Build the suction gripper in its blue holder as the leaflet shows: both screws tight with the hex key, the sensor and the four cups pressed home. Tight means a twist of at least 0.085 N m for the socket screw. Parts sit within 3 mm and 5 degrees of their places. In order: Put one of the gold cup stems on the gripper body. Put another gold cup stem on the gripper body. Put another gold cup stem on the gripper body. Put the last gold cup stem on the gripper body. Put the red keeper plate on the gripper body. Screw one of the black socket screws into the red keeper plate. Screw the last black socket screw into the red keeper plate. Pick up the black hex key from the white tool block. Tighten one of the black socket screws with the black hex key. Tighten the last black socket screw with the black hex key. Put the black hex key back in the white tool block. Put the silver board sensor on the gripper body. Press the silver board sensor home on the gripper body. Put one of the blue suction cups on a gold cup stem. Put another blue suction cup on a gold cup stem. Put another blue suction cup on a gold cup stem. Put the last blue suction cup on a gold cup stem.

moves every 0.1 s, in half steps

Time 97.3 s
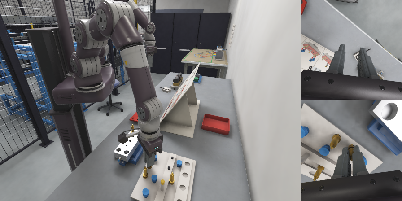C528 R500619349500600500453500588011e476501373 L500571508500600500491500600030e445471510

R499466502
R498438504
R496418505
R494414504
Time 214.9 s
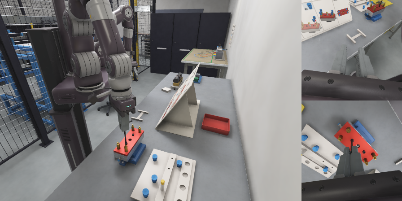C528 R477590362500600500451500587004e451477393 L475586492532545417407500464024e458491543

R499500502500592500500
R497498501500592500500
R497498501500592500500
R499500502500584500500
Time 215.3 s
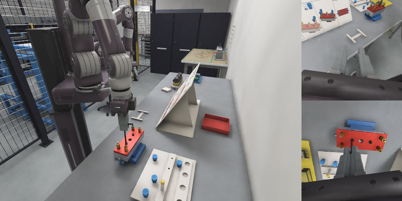C528 R477590362500600500518500598004e451477393 L475586492532545417407500464024e458491543

R499500502500574500500
R499500502500570500500
R500500500500568500500
R500498500500568500500
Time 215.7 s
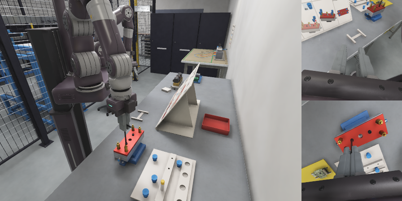C528 R477590362499600500566500575004e451477393 L475586492532545417407500464024e458491543

R500498500500570500500
R500500500500570500500
R499500502500568500500
R497498501498568499500
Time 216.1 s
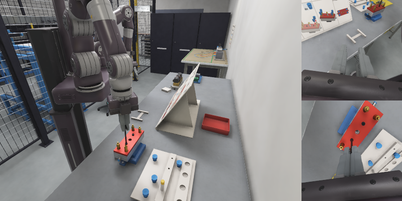C528 R478590362499600500595501532004e451477393 L475586492532545417407500464024e458491543

R498498499498570499500
R500498500500570500500
R500498500500568500500
R500498500500568500500
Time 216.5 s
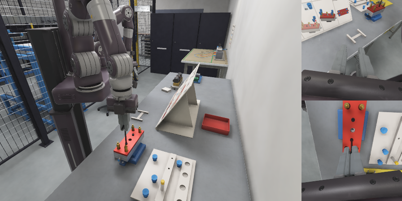C528 R478590362499600500598501480004e451477393 L475586492532545417407500464024e458491543

R499498502500570500500
R497498501500570500500
R498500499498568499500
R498500499498568499500
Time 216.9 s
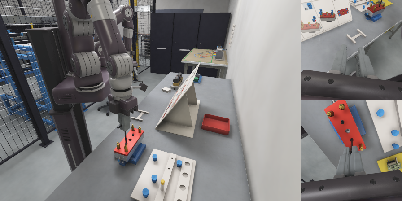C528 R478590362499600500575500434004e451477393 L475586492532545417407500464024e458491543

R500498500500568500500
R500498500500570500500
R500498500500570500500
R498500499498568499500
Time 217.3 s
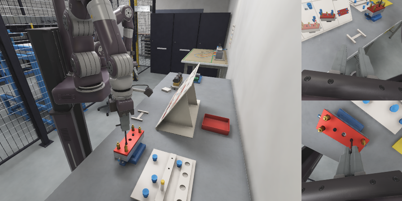C528 R478590362499600500538500407004e451477393 L475586492532545417407500464024e458491543

R498500499498568499500
R498498499500570500500
R498498499500570500500
R498500499500568500500
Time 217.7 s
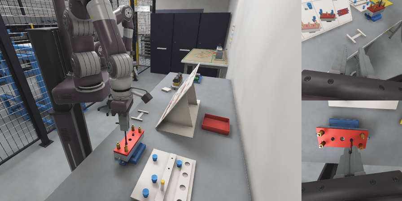C528 R478590362500600500480500402004e451477393 L475586492532545417407500464024e458491543

R500500500500564500500
R500498500498540499500
R500498500498514499500
hold
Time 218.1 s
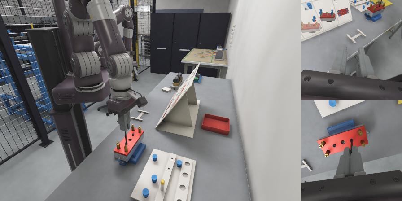C528 R478590362500600500451500413004e451477393 L475586492532545417407500464024e458491543

R498500499
hold
R498496499
R497494501
